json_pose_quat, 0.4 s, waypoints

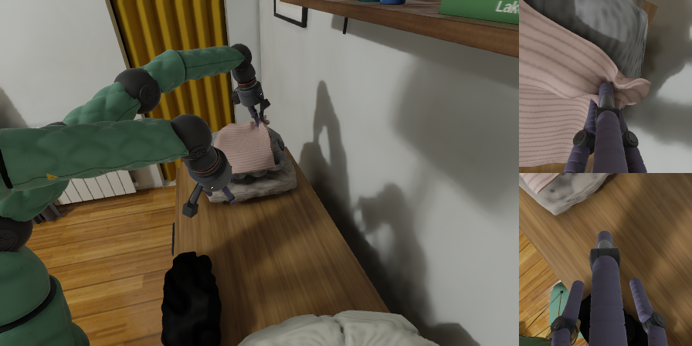R 271 551 212, -16 45 -88, 81 57 14, 64. L 139 933 207, 12 23 -97, -1 97 23, 10. Camera 632 164 645, -44 67 -59, 85 53 -3
{"right": {"position": [0.271, 0.551, 0.212], "rotation": [0.179, -0.430, -0.869, -0.170], "gripper": 0.064}, "left": {"position": [0.139, 0.933, 0.207], "rotation": [0.060, 0.002, 0.991, 0.118], "gripper": 0.010}}

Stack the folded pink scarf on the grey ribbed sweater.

{"left": {"position": [0.138, 0.933, 0.207], "rotation": [0.060, 0.002, 0.991, 0.121], "gripper": 0.020}}
